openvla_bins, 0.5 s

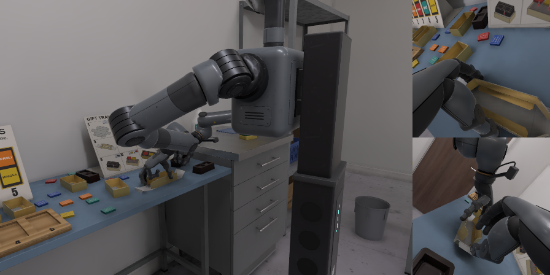R -111 108 1254, -32 92 -21, -52 -36 -77, 26, tips 17 25 123, 25 68 124, 6 68 124, -13 40 67. L -202 171 1149, 10 91 40, 98 -17 14, 90, tips 17 6 123, 28 -100 125, 6 -100 125, -13 -40 67. Base. Camera 1229, -2 -98 -21

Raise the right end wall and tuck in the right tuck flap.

125 145 130 130 127 125 75 128 128 128 128 129 128 128 129 128 128 128 128 128 128 128 128 128 128 241 128 128 128 128 128 128 128 128 128 128 128 128 128 128 128
